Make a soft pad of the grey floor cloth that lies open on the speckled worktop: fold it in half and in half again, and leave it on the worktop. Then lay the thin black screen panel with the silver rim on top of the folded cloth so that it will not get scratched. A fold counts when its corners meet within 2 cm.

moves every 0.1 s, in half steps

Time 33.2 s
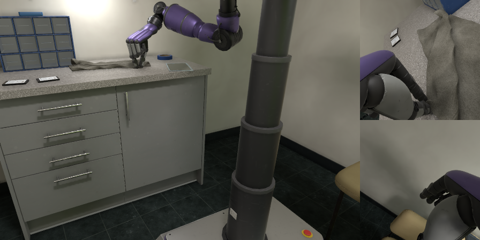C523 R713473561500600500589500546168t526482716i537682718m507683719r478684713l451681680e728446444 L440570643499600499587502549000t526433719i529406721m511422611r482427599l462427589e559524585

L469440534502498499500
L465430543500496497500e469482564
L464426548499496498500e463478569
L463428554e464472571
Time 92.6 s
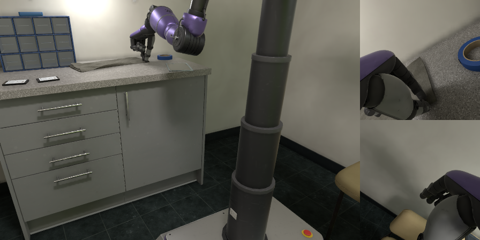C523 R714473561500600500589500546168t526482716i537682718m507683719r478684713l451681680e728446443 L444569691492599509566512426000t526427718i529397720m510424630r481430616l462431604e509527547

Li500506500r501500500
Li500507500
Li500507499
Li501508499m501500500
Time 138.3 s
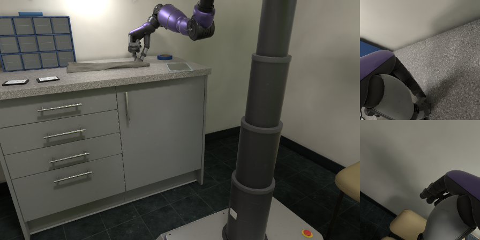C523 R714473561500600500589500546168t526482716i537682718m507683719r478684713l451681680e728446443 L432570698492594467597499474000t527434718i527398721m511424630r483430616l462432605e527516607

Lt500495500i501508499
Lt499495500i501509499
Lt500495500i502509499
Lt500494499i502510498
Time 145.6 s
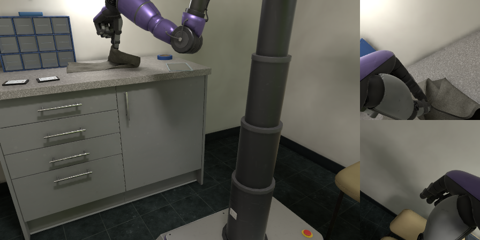C523 R714473561500600500589500546168t526482716i537682718m507683719r478684713l451681680e728446443 L404542643500599512561510421000t528430718i528404721m511421609r482424598l461427589e505526546

L405504452516520495500e441480467
L401508460518516497500e443478476
L399512467518510497500e450478488
L399518477514500499500e465484504
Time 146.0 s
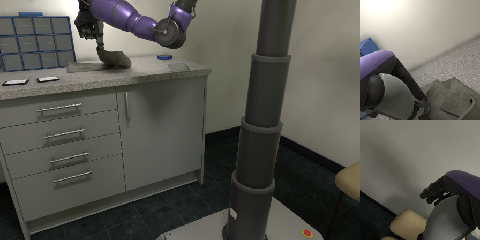C523 R714473561500600500589500546168t526482716i537682718m507683719r478684713l451681680e728446443 L383543636508597524549517414000t528430718i528404721m511421609r482424598l461427589e487519540

L400522489513486500500e486494518
L409526500510472503500e510508530
L413528509508464504500e529518541
L421532518506460505500e542524551
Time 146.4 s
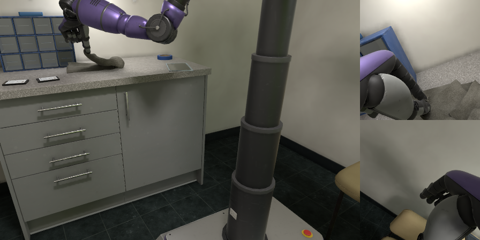C523 R714473561500600500589500546168t526481716i537682718m507683719r478684713l451681680e728446443 L366547636509594533558522422000t528430718i528404721m511421609r482424598l461427589e480515545

L428532528505460506500e548524559
L437534536505460506500e552524561
L446534544505462506500e549522543
L459532542503466508500e546522533
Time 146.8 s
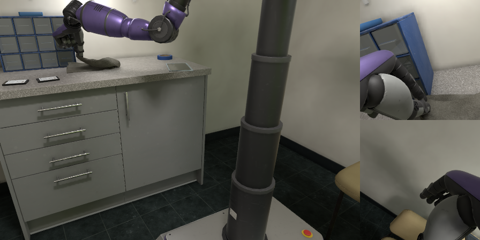C523 R714473561500600500589500546168t526481716i537682718m507683719r478684713l451681680e728446443 L351554643501592540577524441000t527430718i528404721m511421609r482424598l461427589e481516555

L470524533503474508500e545522526
L483514521502484506500e541520517
L492506509501492507500e537518509
hold
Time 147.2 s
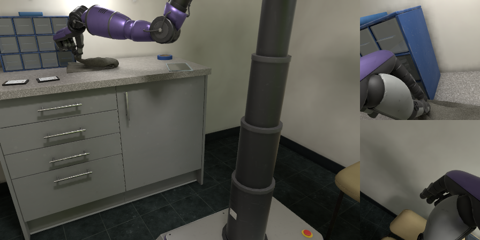C523 R714473561500600500589500546168t526482716i537682718m507683719r478684713l451681680e728446443 L345558650494591541585526454000t527430718i528404721m511421609r482424598l461427589e483517558

hold
Lt502470488i506533487m500499499r500500499l501500499
Lt501476492i504526491m500499497r500499497l500499498
L497504500t501481494i504521493m500499498r500499498
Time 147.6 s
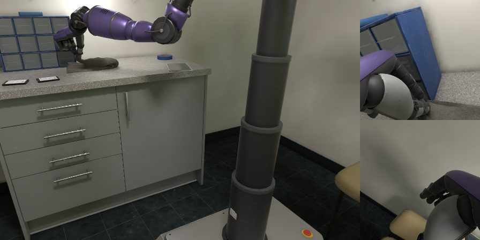C523 R714473561500600500589500546168t526482716i537682718m507683719r478684713l451681680e728446443 L345558650492591541585528455000t527430718i528404721m511420608r482424597l461426588e484517558

L496506498m500501500l501500500
Lr500500501
Lm500501502l501501502
hold
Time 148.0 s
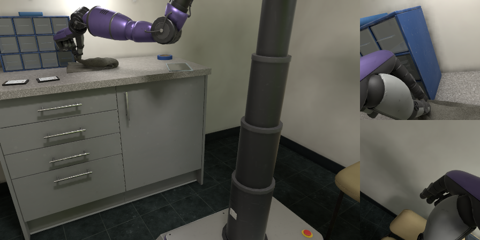C523 R714473561500600500589500546168t526482716i537682718m507683719r478684713l451681680e728446443 L345558650492591541585528455000t528431719i529404721m511421609r482424597l461427588e484517558

Ll501500501
L496500498
L490502497
L486502495t500482494i502520493m500500501r500501500l501501501
L484502495t500493496i501508496m500502505r500501503l501501503e505502494
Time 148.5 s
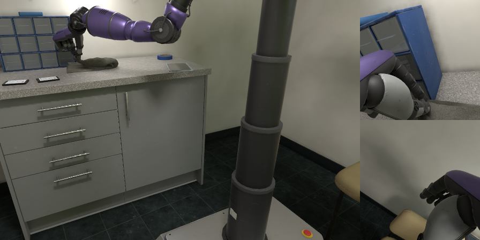C523 R714473561500600500589500546168t526482716i537682718m507683719r478684713l451681680e728446443 L343559649492591541585528455000t527431719i529404721m511421610r482424598l461427589e483517558

L485500494t499510499i499492498m500500509r500502508l501502507e505502484
L494500495t499519500i498483499m500501517r500504515l502504513e510506480
L501500494t499521500i498481499m500501514r500504513e515510481
L501498494t499513500i498487500l501502507e521512488
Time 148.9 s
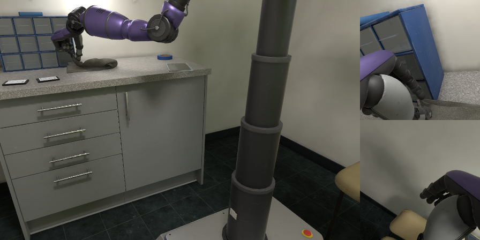C523 R714473561500600500589500546168t526482716i537682718m507683719r478684713l451681680e728446443 L342558648492591540585528455015t526447718i527390719m511423627r483429612l463431601e480515553

L501498494t500504500i499496500m500501503r500500503l500500503
L499496496t500499500r500500502
L501496494l501500501
L502498493
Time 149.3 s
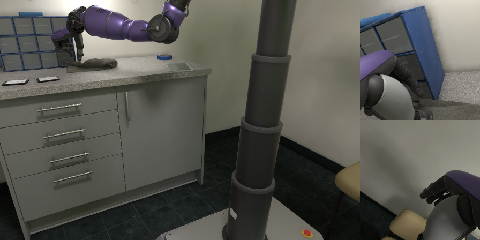C523 R714473561500600500589500546168t526482716i537682718m507683719r478684713l451681680e728446443 L343557647491591541585528455020t526450717i526386719m511424630r483429616l462431604e481516551

L501498489i501500500m499500500
L494494476
L494484466m499500500
L509468463m499500500
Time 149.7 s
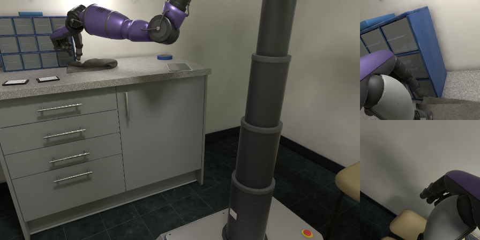C523 R714473561500600500589500546168t526482716i537682718m507683719r478684713l451681680e728446443 L343555643491591541585528455019t526450717i528386719m511424630r483429616l463432604e482516548

L529456462t500507500i500493500
L547450463498502497500t500511500i500489500e547522479
L561452468492504496500m499500500
L570464473484508495500
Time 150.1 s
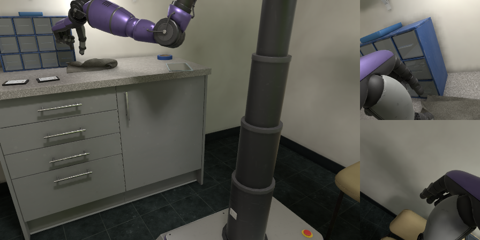C523 R714473561500600500589500546168t526482716i537682718m507683719r478684713l451681680e728446443 L353545635490592539585528455034t526460717i528377719m510424630r483429616l463432604e489520542

L577476478478512492500
L580480479475514491500
L581482478475514491500e513504475
L582482479475514491500m499500500e508502478
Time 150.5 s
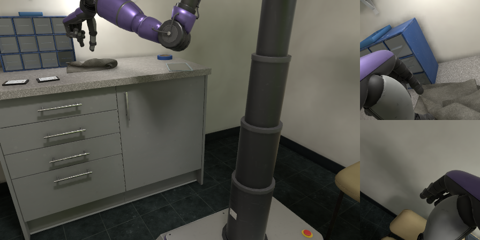C523 R714473561500600500589500546168t526481716i537682718m507683719r478684713l451681680e728446443 L371540628493597523582519446035t526461717i528375720m509424630r483429616l463432604e495522535

L582482479474514490500e501498479
L578482480474514490500e495494481
L571484480477514490500e492494486
L559486485481512489500i500499500e493498498
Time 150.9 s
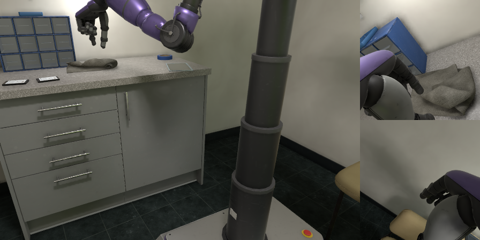C523 R714473561500600500589500546168t526482716i537682718m507683719r478684713l451681680e728446443 L387536624495600508579509439036t526461717i529375720m509424630r483429616l463432604e497521529

L541492488487508490500e499502518
L518496494e498502524
L502500499497504492500i500501500
hold
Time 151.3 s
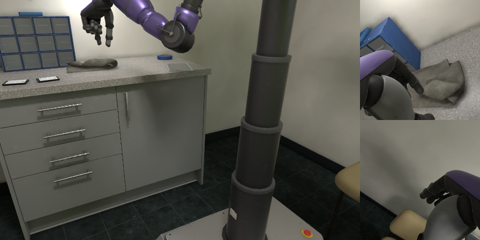C523 R714473561500600500589500546168t526482716i537682718m507683719r478684713l451681680e728446443 L396535621498600501576502435036t526461717i529375720m509424630r483429616l463432604e497522531

Lm499500500
Li501500500
hold
L500498500
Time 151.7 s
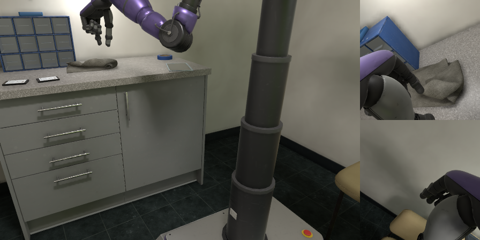C523 R714473561500600500589500546168t526482716i537682718m507683719r478684713l451681680e728446443 L396535621500600500576500435036t526461717i531375720m508424630r483429616l463432604e495521531

Li501500500
hold
hold
L494504505497490500500t500506500i498494500
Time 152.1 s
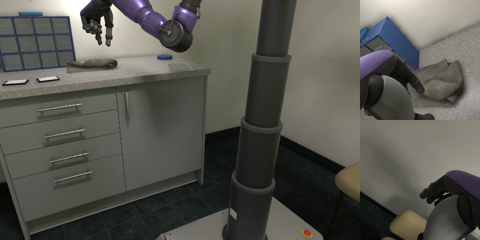C523 R714473561500600500589500546168t526482716i537682718m507683719r478684713l451681680e728446443 L396534621500600500577500436036t526461717i532375720m508424630r483429616l463432604e495521531

L491506512497482500500t500514500i500486500
L489510519494474499500t500516500i499484500
R497498500 L488512520493470501500
L487512523493468501500i497496499m501500500
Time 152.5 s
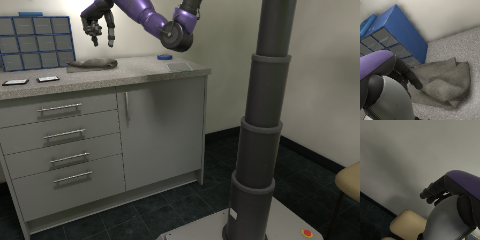C523 R714473561500600500589500546168t526482716i537682718m507683719r478684713l451681680e728446443 L394537625501600497589497454060t526477717i530358720m508424630r483429616l463432604e496523540

L486512521491466502500
L484510522491468502500m502500500
L486510524491468502500i498500500
L484512522492468503500
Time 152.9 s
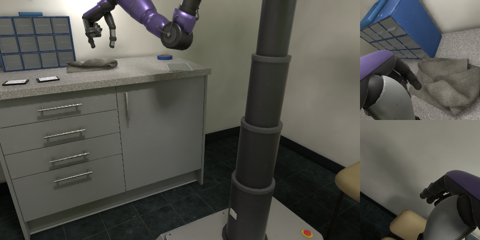C523 R714473561500600500589500546168t526482716i537682718m507683719r478684713l451681680e728446443 L391539630503600493598495479061t526478717i527358719m510424630r483429616l463432604e496523553

L484512522492468503500
L484512522491468502500
L484510522491468502500m501500500
L484510522491468502500
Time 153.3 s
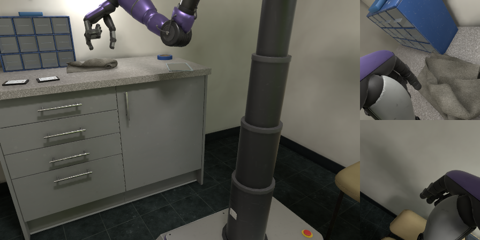C523 R714473561500600500589500546168t526482716i537682718m507683719r478684713l451681680e728446443 L388542634505599489600495505061t526478717i527358719m510424630r483429616l463432604e495521567

L484512522491468502500
L484512522491468502500
L484510522492468503500
L484510522492468503500
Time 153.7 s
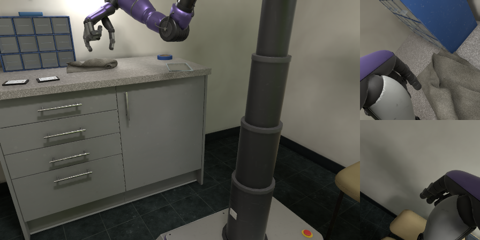C523 R714473561500600500589500546168t526481716i537682718m507683719r478684713l451681680e728446443 L386544639508599486595496531061t526478717i527358719m511424630r483429616l463432604e492517581

L483510521491468502500
L483510521493468501500e506474576
L485510519494472502500e519474584
L488508517494478502500e524478570
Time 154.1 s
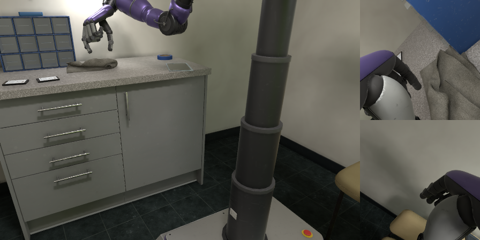C523 R714473561500600500589500546168t526482716i537682718m507683719r478684713l451681680e728446443 L383547643513598484585497553061t526478717i527358719m511424630r483429616l463432604e490510597

L490504510495484504500e521484550
L492502503498492504500e520496525
hold
L497500500
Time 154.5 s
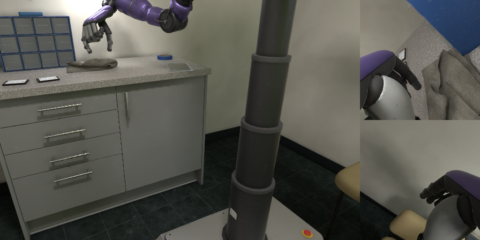C523 R714473561500600500589500546168t526482716i537682718m507683719r478684713l451681680e728446443 L382547644513598483581499558061t526478717i527358719m511424630r483429616l463432604e491506604

hold
Lt500495500i499504500
L497500500499508498500t500488500i499512500e529508511
L496500501501520494500t500488500i500512500e541510517
